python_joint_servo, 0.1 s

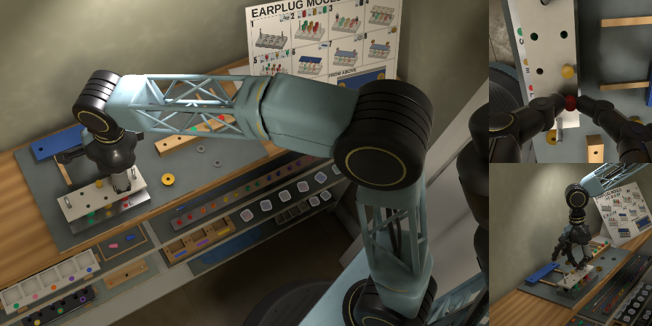R joints -13 19 9 99 -6 60 47, 668 206 90, 6 -2 -100, 92 -40 7, 11, tips 0 -18 176, 30 106 170, 0 16 178, -30 107 170. Torso joints 260. Camera 187 508 1108, 25 -44 -86, -74 -66 12
arm.servo_j([-0.226, 0.324, 0.149, 1.729, -0.105, 1.044, 0.826])
arm.gripper.move(0.011)
arm.move_thumb(0.000, -0.018, 0.176)
arm.move_index(0.030, 0.106, 0.170)
arm.move_middle(0.000, 0.016, 0.178)
arm.move_ring(-0.030, 0.107, 0.170)
torso.move(0.260)

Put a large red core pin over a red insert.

arm.servo_j([-0.226, 0.326, 0.148, 1.731, -0.106, 1.040, 0.826])
arm.gripper.move(0.000)
arm.move_thumb(0.000, -0.015, 0.175)
arm.move_middle(0.000, 0.010, 0.176)
arm.move_ring(-0.030, 0.106, 0.170)
